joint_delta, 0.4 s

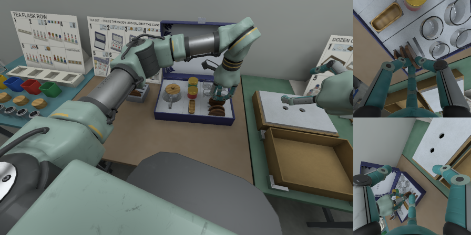R joints 122 56 -110 138 -148 80 61, 514 -210 248, 77 13 -63, -62 -8 -78, 95, tips 0 -56 147, 49 28 147, -48 28 147. L joints 87 12 -79 82 -142 125 41, 546 19 115, 6 2 -100, 96 26 6, 4, tips 0 15 147, 7 -5 145, -6 -5 145. Torso joints 293. Base. Head 22 52. Camera 95 26 521, 56 23 -79, 37 -93 0

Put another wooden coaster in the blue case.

R504500502498507500496501t500500501i500500500m500500500 L497496503495494504491496t500492497i494505497m506505496 T497 B500500500 E501500
